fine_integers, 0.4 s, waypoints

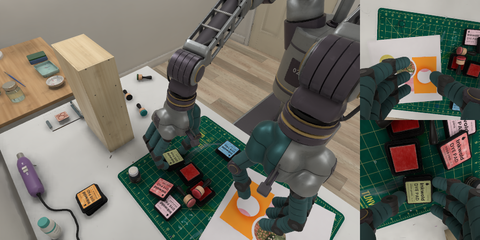R 983 -70 42, 14 -6 -99, 96 -25 15, 61, tips 0 -48 232, 37 40 234, 0 42 234, -37 38 234. L 979 260 185, 13 1 -99, 13 -99 1, 44, tips 0 38 232, 37 -35 235, 0 -35 235, -37 -35 234. Camera 1273 311 707, -46 -52 -72, -74 67 -1
98265,-7025,4248,23836,18304,1129,6106,0,-4784,23183,3685,4003,23440,0,4152,23439,-3685,3840,23397,97942,25994,18463,-31264,-2013,-2112,4432,0,3750,23190,3685,-3460,23470,0,-3512,23512,-3685,-3480,23437

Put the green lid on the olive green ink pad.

98229,-7020,4259,23835,18286,1136,6467,0,-5045,23200,3685,4119,23450,0,4272,23452,-3685,4092,23397,97957,25964,18470,-31264,-2009,-2115,4452,0,3709,23178,3685,-3414,23480,0,-3481,23502,-3685,-3495,23436
